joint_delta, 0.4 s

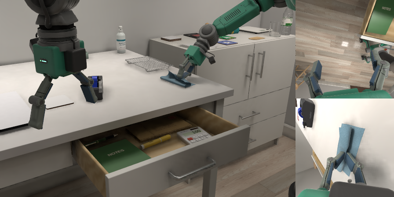R joints 109 49 43 95 -24 -27 15, 574 -255 140, 25 66 -71, -25 -66 -71, 3. L joints 155 15 -21 105 -5 -47 -22, 443 495 289, 0 0 -100, 0 -100 0, 116. Torso joints 241. Base. Camera 37 857 524, 50 -79 -37, -85 -53 0

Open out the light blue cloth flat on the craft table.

R500497500500501501501497 B500500500
